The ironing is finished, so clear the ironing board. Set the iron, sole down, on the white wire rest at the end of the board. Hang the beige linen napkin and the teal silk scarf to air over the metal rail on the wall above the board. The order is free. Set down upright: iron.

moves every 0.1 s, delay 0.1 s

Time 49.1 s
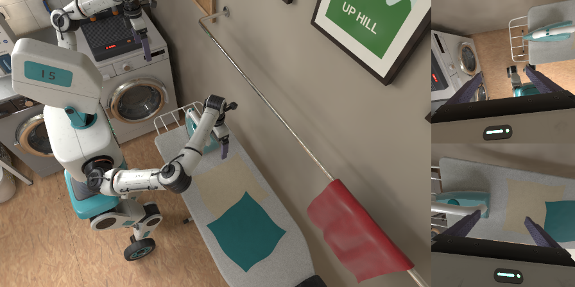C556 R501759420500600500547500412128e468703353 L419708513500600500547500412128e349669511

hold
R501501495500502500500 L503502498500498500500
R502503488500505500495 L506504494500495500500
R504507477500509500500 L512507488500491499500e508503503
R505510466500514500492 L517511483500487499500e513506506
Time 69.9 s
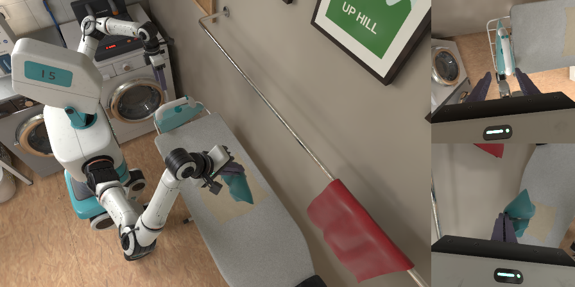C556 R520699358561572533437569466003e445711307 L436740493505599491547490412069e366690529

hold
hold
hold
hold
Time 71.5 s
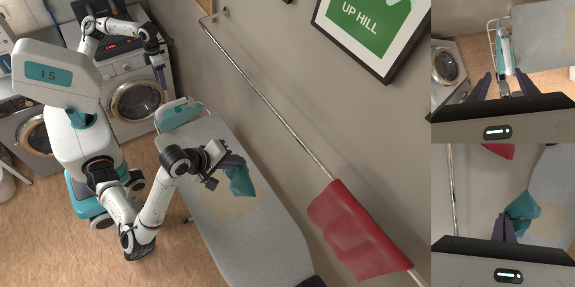C556 R521688361568563537444577470003e445709308 L436740493505599491547490412069e366690529

R504445513508500485500
R504445513508500485500
R504445512508500485500
R503444512508500485500
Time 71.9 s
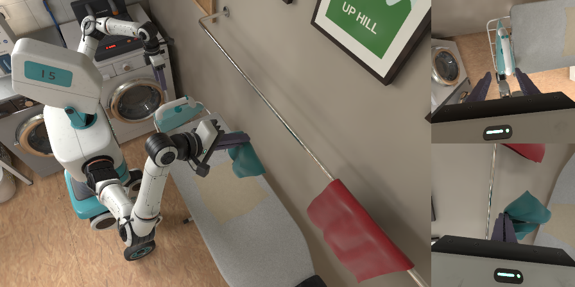C556 R523664366579543543462590480003e445702312 L436740493505599491547490412069e366690529

R503444512508500485500
R503444512508501485500
R503444512508501485500
R506445514508500485500
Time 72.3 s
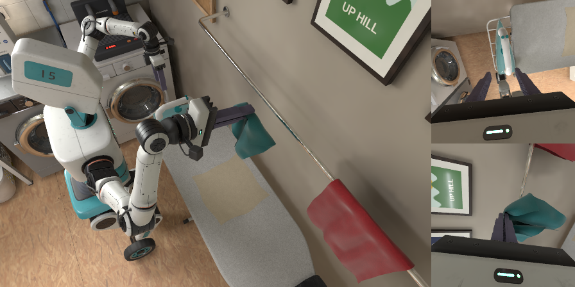C556 R524639372586519547483598491003e446695317 L436740493505599491547490412069e366690529

R511447515508500485500
R521454518507500486500
R530462522506500488500
R538473524505501490500e509488528
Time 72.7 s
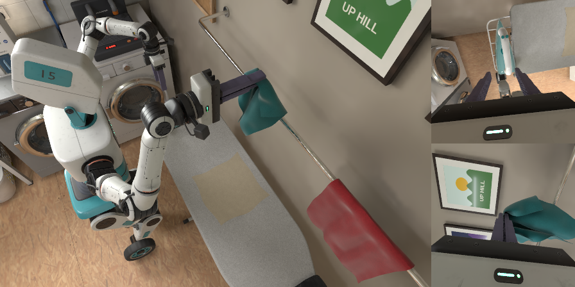C556 R531617379588496548503600502003e447688326 L436740493505599491547490412069e366690529

R543483524504501492500
R545491523503501494500
R543500522502500497500
R529517515500500501500
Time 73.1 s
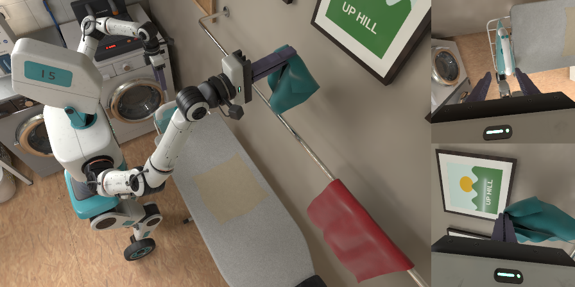C556 R549610390587486547513599507003e452683341 L436740493505599491547490412069e366690529

R513532506498501505500
R500539496496501507500
R491539494495500509500
R485535493495499510500
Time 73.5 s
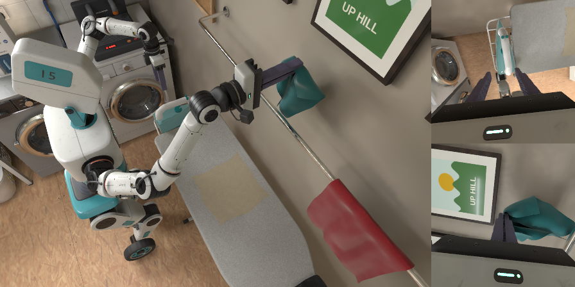C556 R553623392588494547506600503003e455687340 L436740493505599491547490412069e366690529

R482531491495499510500
R485531492495499509500
R490531494496500508500
R495531498497500506500
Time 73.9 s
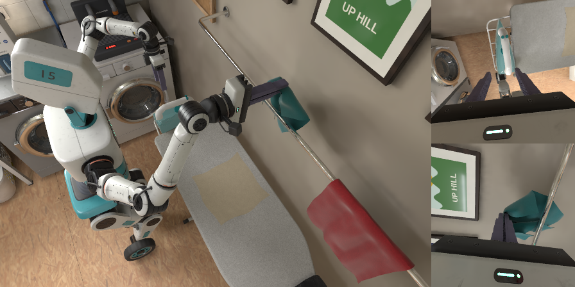C556 R546637388588509547492600496003e454693330 L436740493505599491547490412069e366690529

R498532500497500505500
R500532500497500505500
R500532499497499506500
R496530498496499508500e497504492
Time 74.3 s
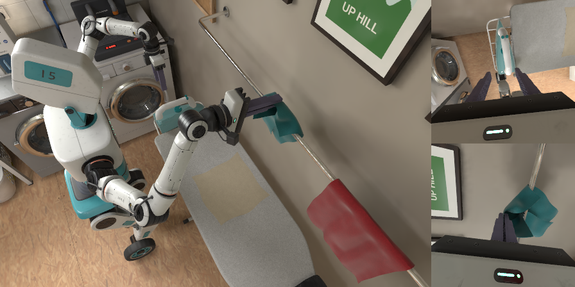C556 R545652388587517546485599492003e454698324 L436740493505599491547490412069e366690529

R492527496495500509500
R487522494494500510500
R486521493494500511500
R491522495495500509500
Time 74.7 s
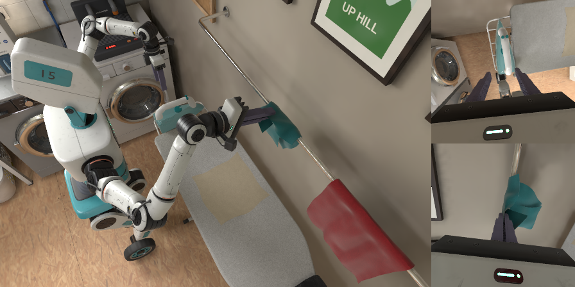C556 R541663386583533545472595484003e453700321 L436740493505599491547490412069e366690529

R496524498497500507500
R499523499498500505500
R500519499498500504500
R499511500
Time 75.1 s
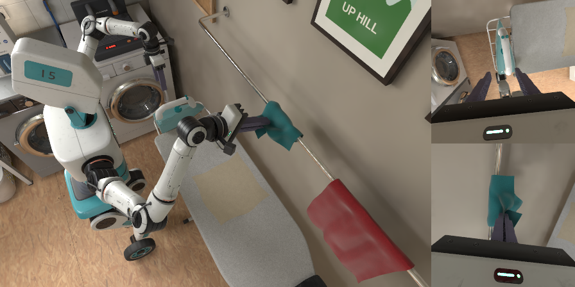C556 R540673385580542543463591480003e452701320 L436740493505599491547490412069e366690529

hold
R500501500
hold
hold
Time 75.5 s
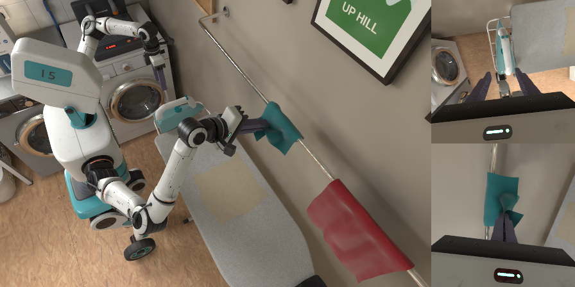C556 R539675385579544543462590479003e453702320 L436740493505599491547490412069e366690529

hold
hold
hold
hold
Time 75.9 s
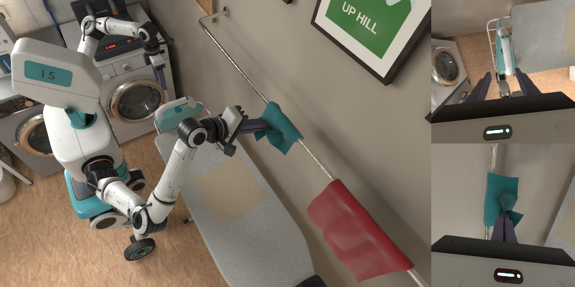C556 R539675385579544543462590479003e453702320 L436740493505599491547490412069e366690529

hold
hold
hold
hold
